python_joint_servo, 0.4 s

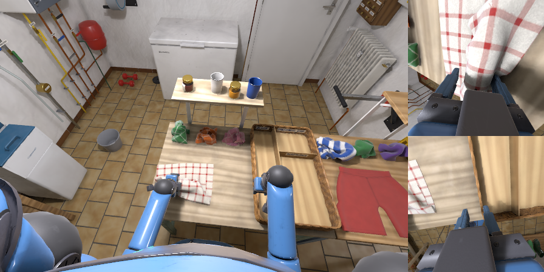R joints -2 -12 125 0 -105 3, 376 -205 172, 14 0 -99, -1 -100 0, 34. L joints -7 -16 100 -3 -58 -82, 421 186 34, 44 0 -90, -90 0 -44, 76. Torso joints 802. Base. Head 6 54. Camera 102 7 918, 58 6 -81, 10 -99 0
right.servo_j([-0.041, -0.216, 2.186, -0.006, -1.832, 0.046])
right.gripper.move(0.034)
left.servo_j([-0.117, -0.283, 1.743, -0.056, -1.014, -1.436])
left.gripper.move(0.076)
torso.move(0.802)
base.move(0.000, 0.000, 0.000)
head.move(0.100, 0.946)

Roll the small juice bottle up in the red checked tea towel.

left.servo_j([-0.117, -0.265, 1.745, -0.051, -1.083, -1.440])
